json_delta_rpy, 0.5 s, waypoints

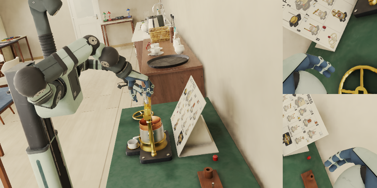R 451 -272 398, 0 0 -100, 91 42 0, 46, tips 12 10 104, 20 68 106, 5 69 105, -9 34 55. L 398 393 115, 0 0 -100, -91 41 0, 47, tips 13 -10 105, 20 -69 105, 6 -69 105, -8 -34 56. Base. Camera 517 -1233 759, -6 94 -34, 99 1 -15

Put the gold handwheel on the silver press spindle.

{"right": {"position": {"x": 1.5, "y": -94.9, "z": -15.8}, "rotation": {"roll": 0.0, "pitch": 0.1, "yaw": 0.0}, "index": {"index_x": 0.0, "index_y": -0.2, "index_z": 0.0}, "middle": {"middle_x": -0.2, "middle_y": 0.2, "middle_z": 0.2}, "ring": {"ring_x": 0.0, "ring_y": 0.0, "ring_z": 0.1}}, "left": {"position": {"x": -1.5, "y": 1.6, "z": -55.9}, "rotation": {"roll": 0.0, "pitch": -0.2, "yaw": 0.1}, "grip": 0.59, "thumb": {"thumb_x": 0.1, "thumb_y": 0.3, "thumb_z": 0.0}, "index": {"index_x": 0.0, "index_y": -0.2, "index_z": 0.0}, "middle": {"middle_x": 0.4, "middle_y": 0.8, "middle_z": -0.1}, "ring": {"ring_x": 0.0, "ring_y": 0.0, "ring_z": 0.1}}, "base": {"forward": -0.1, "left": 0.1, "turn_left": 0.0}}
